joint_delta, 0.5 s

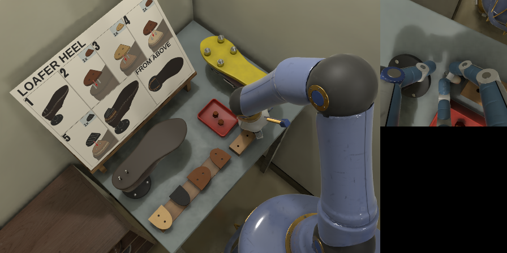R joints 32 30 15 128 -56 32 -50, 387 -193 25, -4 -32 -95, 13 94 -32, 22, tips 0 -21 147, 15 9 147, -16 11 148. Torso joints 512. Base. Camera 206 227 1008, 30 -26 -92, -74 -68 -5

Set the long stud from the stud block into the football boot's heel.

R505490508501513508487485t500501500i493500498m507499498 B500500500
